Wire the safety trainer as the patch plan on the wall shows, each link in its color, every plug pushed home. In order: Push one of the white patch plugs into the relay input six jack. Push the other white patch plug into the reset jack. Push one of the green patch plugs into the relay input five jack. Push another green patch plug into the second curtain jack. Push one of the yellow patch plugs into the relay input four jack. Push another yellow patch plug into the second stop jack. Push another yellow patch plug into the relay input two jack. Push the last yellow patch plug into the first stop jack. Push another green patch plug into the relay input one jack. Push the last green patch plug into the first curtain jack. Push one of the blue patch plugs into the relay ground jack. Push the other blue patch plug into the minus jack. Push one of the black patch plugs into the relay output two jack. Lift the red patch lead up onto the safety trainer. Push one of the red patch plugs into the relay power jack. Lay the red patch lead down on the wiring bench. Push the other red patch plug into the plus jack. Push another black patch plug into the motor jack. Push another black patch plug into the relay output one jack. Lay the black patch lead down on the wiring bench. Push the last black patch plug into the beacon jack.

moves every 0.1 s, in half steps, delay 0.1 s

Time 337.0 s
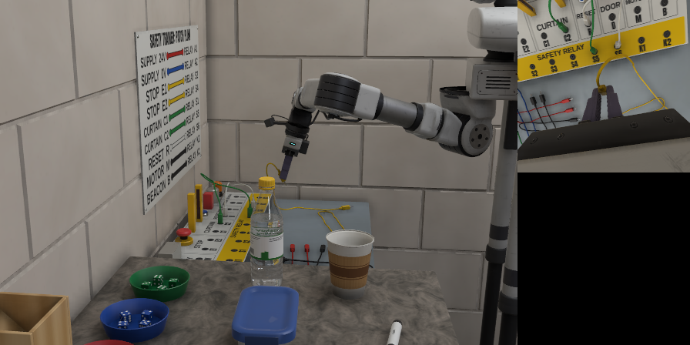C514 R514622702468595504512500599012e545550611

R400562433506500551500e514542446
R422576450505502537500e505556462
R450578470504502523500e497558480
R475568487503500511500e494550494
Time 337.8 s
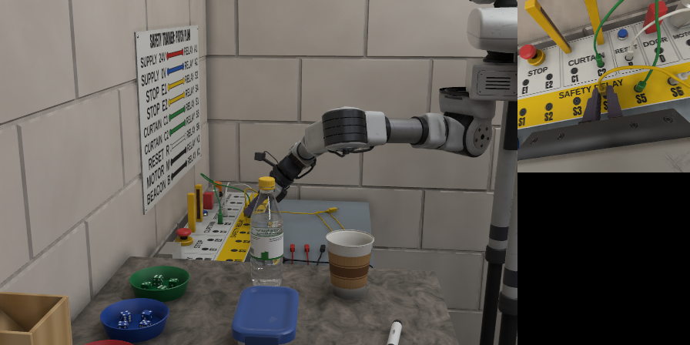C514 R491643687434574509514500599012e547566599

R500502500
hold
hold
hold
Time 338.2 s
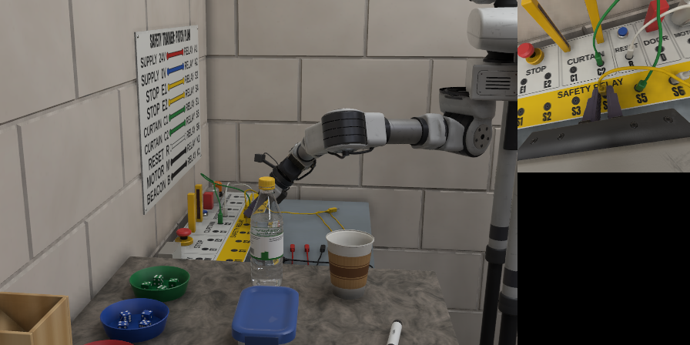C514 R491644687434574509514500599012e547567599

hold
R500502500
R500504500
R502506501
R502510501
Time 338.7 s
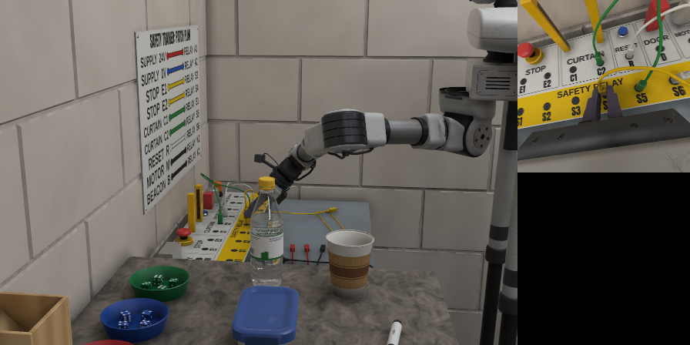C514 R491644687434574509514500599012e546567599

R502512501
R500512500
R500512500
R499516502
